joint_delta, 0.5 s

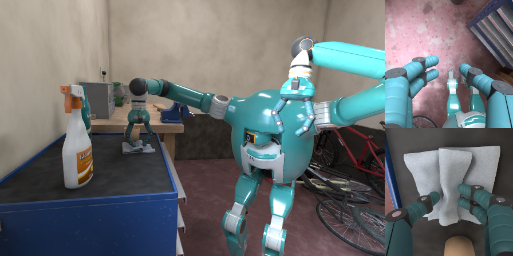R joints 106 104 -68 104 105 -91 64, 470 -429 27, -1 0 -100, 79 -62 -1, 26, tips 0 -22 145, 12 21 147, -12 21 146. L joints 140 73 -67 117 -69 100 -13, 442 143 170, 21 -1 -98, -4 -100 0, 30, tips 0 24 145, 12 -23 147, -12 -23 147. Torso joints 318. Camera 1120 220 289, -84 -50 -20, -52 85 5

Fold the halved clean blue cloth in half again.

R501507503518504500512504t500498500i500502500m500502500 L500500500500500500500499t500500501i500500500m500500500
